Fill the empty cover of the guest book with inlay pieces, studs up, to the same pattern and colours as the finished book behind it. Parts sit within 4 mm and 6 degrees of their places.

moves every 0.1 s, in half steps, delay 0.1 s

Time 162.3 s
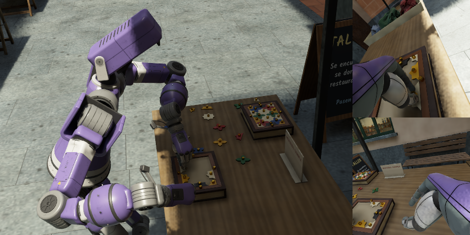C531 R490732518497570571600500504015t515526624i515568625m506544574r490540566e397719492 L487768602500600501455500590000t515463625i516441626m507455562r490457556e481711699

Lt503490497i501509497
hold
hold
Lt501494498i500506498
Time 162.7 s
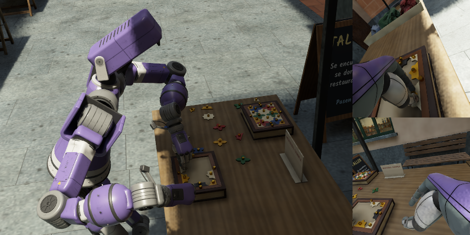C531 R490732518497570571600500504015t515526624i515568625m506544574r490540566e397719492 L487768602500600501455500590000t516463625i516441626m507455562r490457556e481712699

Lt500499500i500501500
Lt500501500i500499500
Lt500502500i500498500
Lt500502500i500498500
Lt500503500i500497500
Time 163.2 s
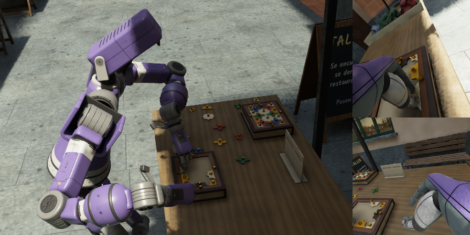C531 R490732518497570571600500504015t515526624i515568625m506544574r490540566e397719492 L487768602500600501455500590003t515465625i516439626m507455562r490457556e481712699

Lt500504500i500497500m500500501
Lm500500502r500502505
Li499500500m500502507r500501505
Lm500502508r500500506
